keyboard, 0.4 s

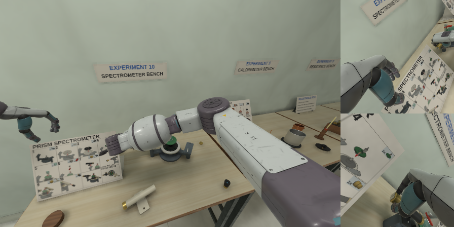R -229 539 571, 26 90 36, -18 -32 93, 15, tips 22 32 153, 23 79 155, 9 56 79. L -602 349 434, 0 100 0, -19 0 -98, 52, tips 21 -22 153, 33 -94 154, 9 -95 154. Base. Head -9 29. Camera 1556, 0 48 88, 100 0 0

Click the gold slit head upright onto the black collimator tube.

R> d5 s1 i2 e1 x15 B 0 0 0.1
